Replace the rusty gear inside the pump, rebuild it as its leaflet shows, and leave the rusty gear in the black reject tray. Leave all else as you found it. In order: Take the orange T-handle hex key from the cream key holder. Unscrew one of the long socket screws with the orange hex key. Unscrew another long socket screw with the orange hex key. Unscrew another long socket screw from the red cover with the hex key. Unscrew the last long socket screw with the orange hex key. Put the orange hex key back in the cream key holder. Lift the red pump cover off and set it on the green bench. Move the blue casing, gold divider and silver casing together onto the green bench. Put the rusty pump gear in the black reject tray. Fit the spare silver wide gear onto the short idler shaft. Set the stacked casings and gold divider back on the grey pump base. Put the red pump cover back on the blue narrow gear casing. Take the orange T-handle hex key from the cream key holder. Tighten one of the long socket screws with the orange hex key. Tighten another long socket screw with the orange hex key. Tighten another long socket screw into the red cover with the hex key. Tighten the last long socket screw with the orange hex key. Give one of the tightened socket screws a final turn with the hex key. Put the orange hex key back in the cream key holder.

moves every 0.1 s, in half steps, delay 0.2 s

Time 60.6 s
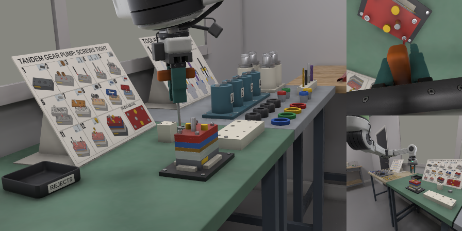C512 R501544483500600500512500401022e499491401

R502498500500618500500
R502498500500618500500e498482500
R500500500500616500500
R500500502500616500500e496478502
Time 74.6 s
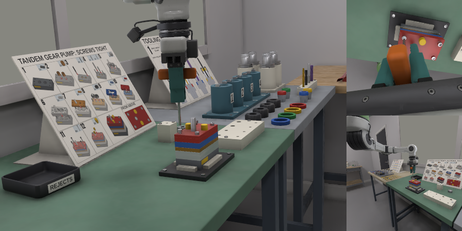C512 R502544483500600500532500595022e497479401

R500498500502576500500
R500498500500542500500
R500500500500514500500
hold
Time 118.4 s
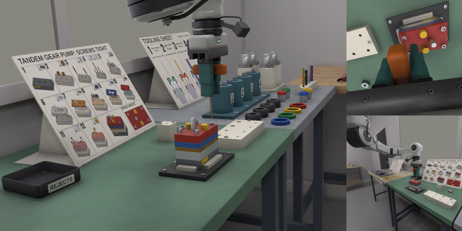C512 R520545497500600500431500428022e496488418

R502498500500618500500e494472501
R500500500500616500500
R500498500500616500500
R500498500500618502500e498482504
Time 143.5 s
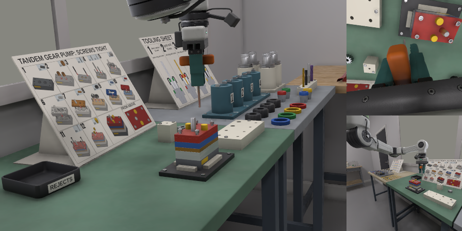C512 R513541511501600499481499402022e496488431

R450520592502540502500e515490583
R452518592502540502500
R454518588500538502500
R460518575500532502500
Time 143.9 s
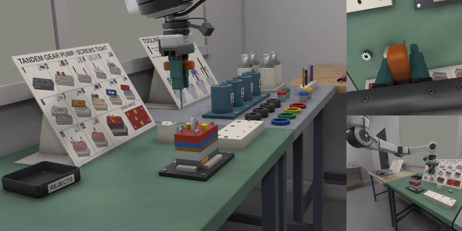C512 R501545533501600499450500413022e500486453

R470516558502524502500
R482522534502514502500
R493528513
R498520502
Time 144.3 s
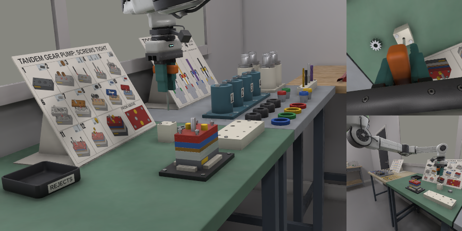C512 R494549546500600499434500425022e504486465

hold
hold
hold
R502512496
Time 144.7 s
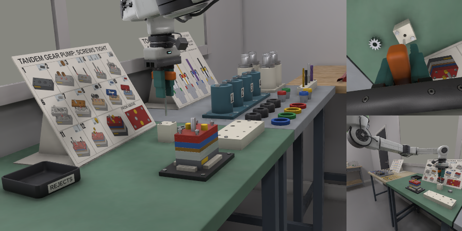C512 R493553548500600500432500426022e505488467

R501524494502500502500
R502526496
R502520500
R500524500
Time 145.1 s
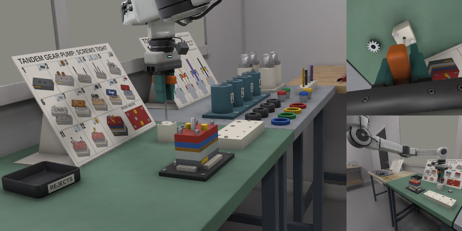C512 R493557547499600501433500426022e505490465

R500530500
R502538500
R502540500
R500534500
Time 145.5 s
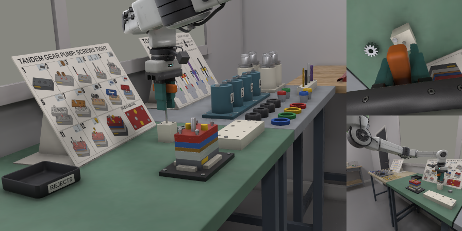C512 R493562547499600501432500426022e506493466

R500524500
R500510500
hold
hold
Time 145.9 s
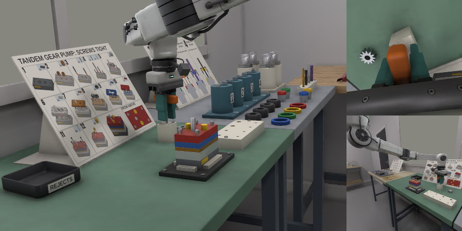C512 R493569547499600501432500426022e508497467

R500500500500500500540
R500500500500500500540
R500498500500500500540
R500498500500500500540
R500500500500500500540
R502500500500500500534
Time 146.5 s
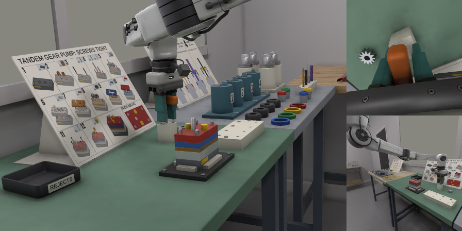C512 R493569548499600501432500426037e508497467

hold
hold
hold
hold
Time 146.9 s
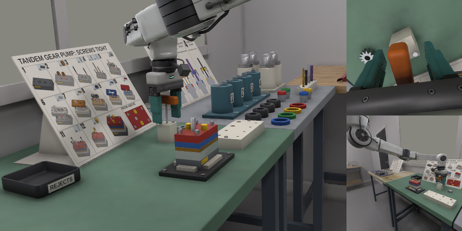C512 R493569548499600501432500426073e508497467

hold
hold
R500494500
R500474500
R500450498
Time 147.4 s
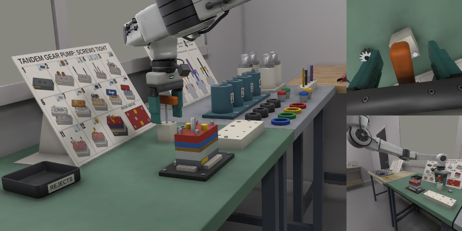C512 R493569548499600501432500426075e508497467

R501426494498504498500
R504414485498510498500
R512434464500524498500e473468459
R521464437500540498500
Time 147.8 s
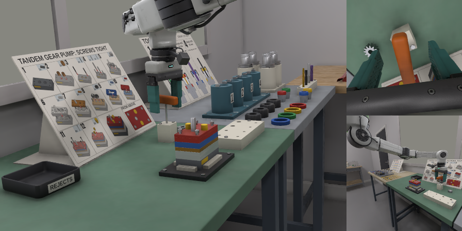C512 R493559547499600500432500427075e506493465

R526488412498556500500
R533500398498566500500
R534508391500570498500e478508394
R534508391500572498500e484502395
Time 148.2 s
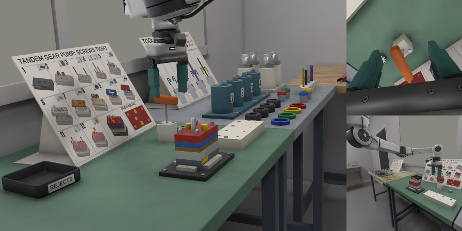C512 R497549535499600500414500448075e500489452

R534506391498572498500e490500398
R536506393498572498500e497500400
R533506398498568500500e501496403
R530506408500560500500e506494413
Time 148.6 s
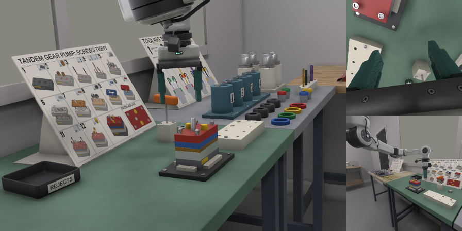C512 R504551512500600500400500498075e496490429

R522504431500544498500
R515504456498530498500
R508502479498516498500
hold
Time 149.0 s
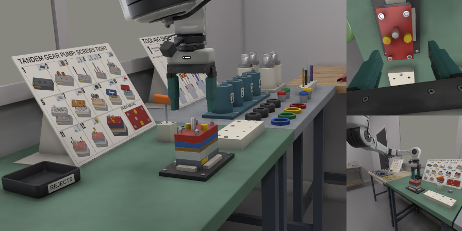C512 R510552493500600501408499540075e497489411

R500500500500500500500
hold
R500502500
R500514500
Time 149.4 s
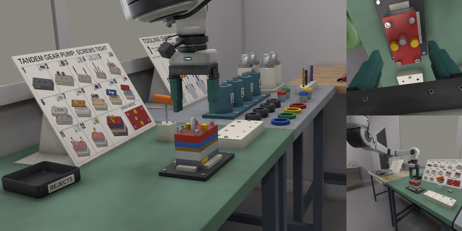C512 R511552490500600500411500546075e498489409

R500530500
R500546500
R500552500
R500544500
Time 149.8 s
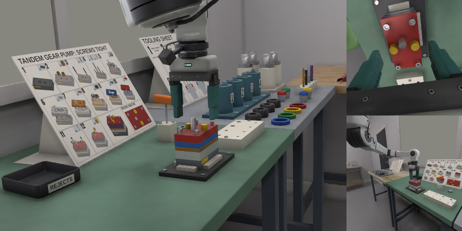C512 R511557490500600500411500546075e498491409

R500530500
R500516500
hold
hold
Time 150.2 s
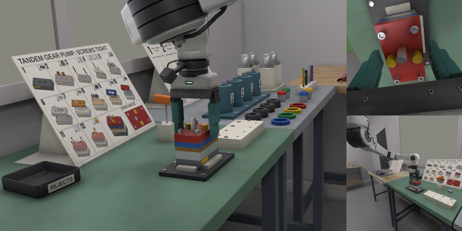C512 R511565490500600500411500546075e499496409

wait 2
R502498500500500500460
R502498500500500500460
R500500500500500500460
hold
R500500500500500500460
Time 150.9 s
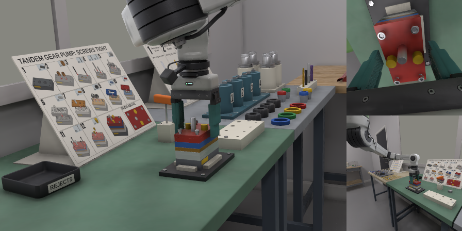C512 R511565490500600500411500546075e500496409

R500498500500500500460
R500498500500500500490
R500498500500500500490
R500496500500500500490
R500486500
R502474500
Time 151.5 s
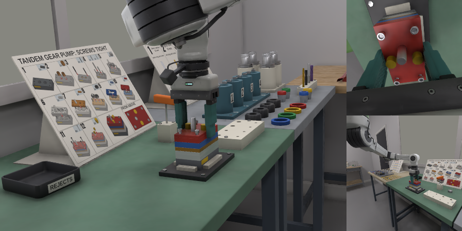C512 R511565490500600500411500546058e500497409

R500462500
R500454500
R500442500
R500438500
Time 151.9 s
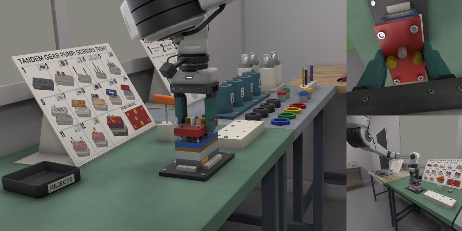C512 R511561490500600500411500546058e499494409

R500448500
R502464500e494474501
R502480500
hold
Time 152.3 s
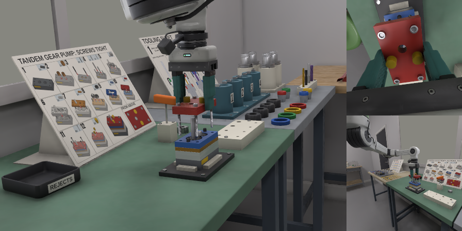C512 R511549490500600500411500546058e497487409

R500498500
hold
R496498502
R479498510
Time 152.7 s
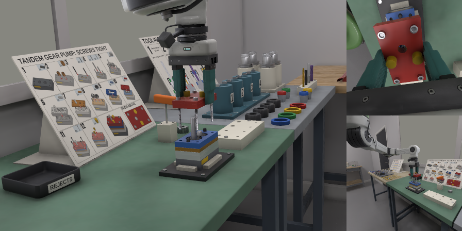C512 R511547490500600500411500546058e497487409

R458498521
R435496532
R418498540
R410506542
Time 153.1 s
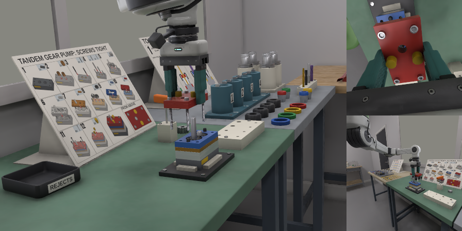C512 R504547493500600500411500546058e497487410

R414518540
R435544530
R460570519
R483588508e506544515
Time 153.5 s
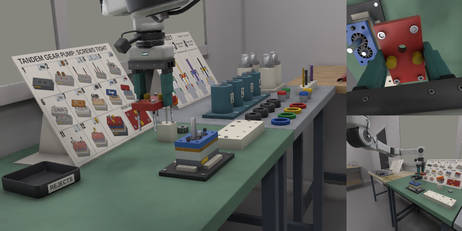C512 R486550502501600500411501546058e496487419

R496592502e507544509
R502580500e509540507
R502560500e509530507
R500552498e509528505
